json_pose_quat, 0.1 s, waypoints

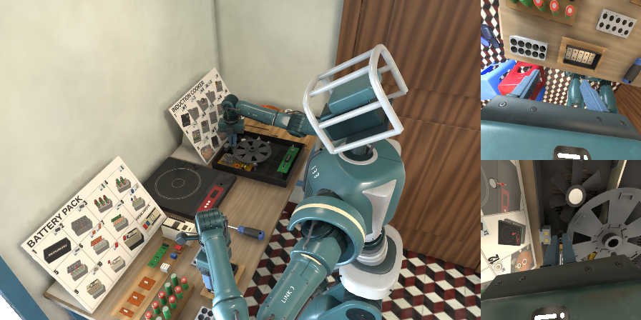R 592 -373 861, 0 0 -100, -97 -26 0, 8. L 312 312 970, 0 -1 -100, 1 -100 1, 80. Base. Camera -23 805 1856, 34 -69 -64, -91 -41 -4
{"right": {"position": [0.592, -0.373, 0.861], "rotation": [0.001, -0.794, 0.608, -0.002], "gripper": 0.008}, "left": {"position": [0.312, 0.312, 0.970], "rotation": [0.003, 1.000, 0.004, 0.000], "gripper": 0.080}, "base": [0.000, 0.000, 0.000]}

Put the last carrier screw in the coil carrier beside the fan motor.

{"right": {"position": [0.592, -0.371, 0.861], "rotation": [-0.002, -0.710, 0.705, 0.002], "gripper": 0.000}, "left": {"position": [0.313, 0.312, 0.970], "rotation": [0.006, 1.000, -0.003, 0.002]}}
